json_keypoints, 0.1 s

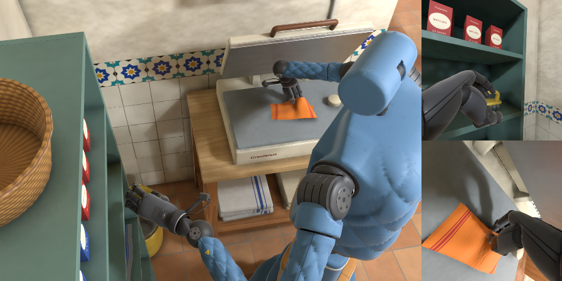R 411 -463 42, -57 17 -81, 31 -86 -40, 0, tips 24 57 115, 26 71 127, 6 62 125, -14 60 121. L 465 422 398, 77 -38 -52, -64 -54 -55, 43, tips 17 -17 123, 26 -76 125, 6 -76 125, -15 -76 121. Camera -81 843 1431, 38 -51 -77, -82 -58 -1
{"right": {"points": [479.5, -483.4, 138.2, 408.4, -454.1, 45.5, 414.5, -471.4, 37.5], "thumb": [23.5, 57.5, 114.9], "index": [25.7, 71.4, 127.5], "middle": [5.6, 62.1, 124.9], "ring": [-13.8, 60.3, 121.0]}, "left": {"points": [373.0, 466.7, 460.0, 445.4, 404.6, 380.7, 485.2, 438.5, 415.3], "thumb": [17.4, -17.0, 123.5], "index": [26.2, -76.1, 124.7], "middle": [5.6, -76.3, 124.9], "ring": [-15.2, -75.8, 121.2]}}

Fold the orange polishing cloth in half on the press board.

{"right": {"points": [478.3, -484.2, 138.8, 408.4, -454.1, 45.4, 414.6, -471.3, 37.4], "thumb": [26.1, 69.1, 106.2], "index": [24.6, 60.1, 125.6], "middle": [5.6, 61.7, 124.9], "ring": [-13.4, 60.1, 120.9]}, "left": {"points": [373.3, 466.7, 460.0, 445.7, 404.7, 380.7, 485.3, 438.4, 415.1], "thumb": [17.3, -16.3, 123.5], "index": [25.7, -76.0, 124.7], "middle": [5.6, -76.6, 124.8], "ring": [-15.4, -75.9, 121.2]}}
